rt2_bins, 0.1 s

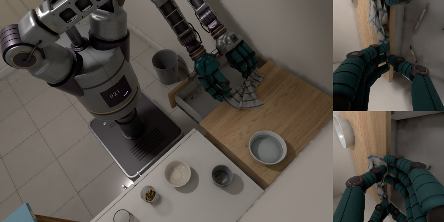R 502 425 163, 72 1 -69, -69 0 -72, 0, tips 0 -19 232, 37 -1 232, 0 9 236, -37 -2 232. L 495 610 174, 82 0 -58, -58 0 -82, 0, tips 0 11 230, 37 -8 232, 0 -17 235, -37 -8 232. Camera 924 -135 1220, -46 22 -86, 65 74 -15

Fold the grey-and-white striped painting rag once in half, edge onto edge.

0 128 128 128 128 128 128 255 128 128 128 128 128 128 128 128 128 128 128 128 126 129 133 128 128 128 255 128 128 128 128 129 128 128 128 128 128 128 128
